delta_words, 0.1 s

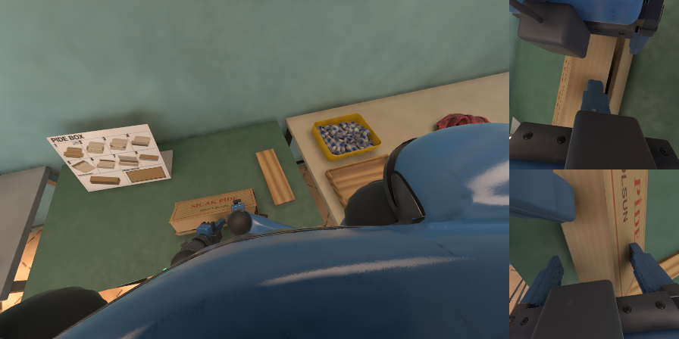R -65 738 183, -8 93 35, -19 -36 91, 94. L -138 722 144, 30 68 67, 20 64 -74, 0. Base. Camera 841, 0 88 48, 100 0 0

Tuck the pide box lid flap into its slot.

R down 4 near 2 tipaway 0 close 1 L left 2 down 8 away 5 tipaway 0 B500500500
